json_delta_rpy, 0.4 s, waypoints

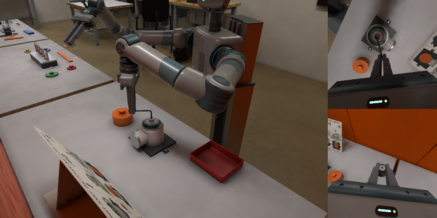R 794 -100 328, 62 56 -56, 67 -74 0, 22. L 564 357 159, 1 2 -100, 36 93 2, 6. Base. Camera 666 1175 665, -23 -82 -52, -96 27 0

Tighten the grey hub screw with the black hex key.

{"right": {"position": {"x": 0.5, "y": -0.8, "z": -0.2}, "rotation": {"roll": 0.1, "pitch": 0.0, "yaw": 0.0}, "grip": 0.00}, "left": {"position": {"x": -6.7, "y": -21.3, "z": -4.6}, "rotation": {"roll": -1.1, "pitch": 0.9, "yaw": -11.3}, "grip": 0.00}, "base": {"forward": 0.1, "left": 0.3, "turn_left": 0.1}}
